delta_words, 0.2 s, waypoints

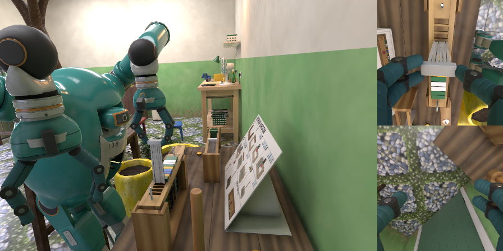R -219 211 315, 0 100 0, 81 0 59, 84, tips 0 -51 145, 12 50 147, -12 50 147. L -110 206 594, 2 100 0, -99 2 16, 38, tips 0 26 145, 12 -29 147, -12 -28 146. Base. Camera 504, -2 28 96, 100 6 0

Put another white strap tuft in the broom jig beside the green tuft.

R open 1t500500500i500500500m500501500 L down 2 close 14t500491498i500507498m500508498 B500500500
